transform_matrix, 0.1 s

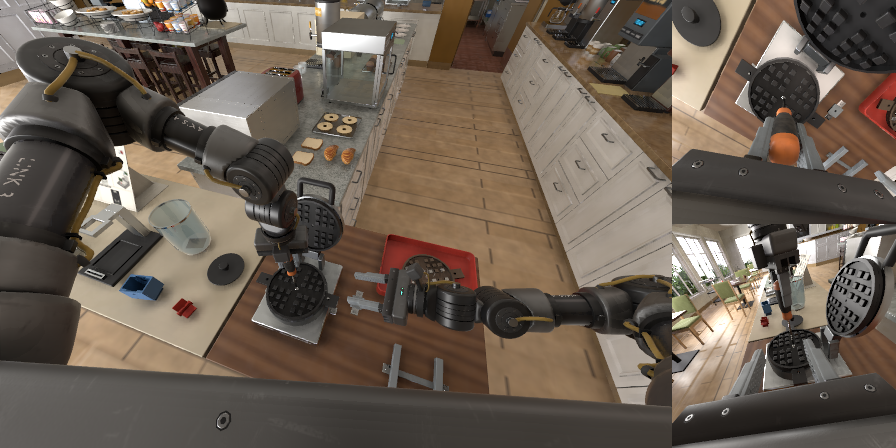R 344 -33 1098, 25 93 -28, 97 -25 0, 54. L 402 140 1102, -1 2 -100, 14 -99 -2, 29. Base. Camera 126 4 1612, 62 4 -78, 6 -100 0
right matrix: 0.068 0.967 0.245 0.344 0.269 -0.255 0.929 -0.033 0.961 0.003 -0.277 1.098; gripper: 0.054
left matrix: 0.990 0.140 -0.008 0.402 0.140 -0.990 0.016 0.140 -0.006 -0.017 -1.000 1.102; gripper: 0.029
base: 0.000 0.000 0.000

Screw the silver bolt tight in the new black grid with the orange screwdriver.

right matrix: 0.068 0.967 0.244 0.344 0.271 -0.253 0.929 -0.033 0.960 0.003 -0.279 1.098
left matrix: 0.765 0.643 -0.016 0.403 0.644 -0.765 0.009 0.141 -0.006 -0.017 -1.000 1.103; gripper: 0.000
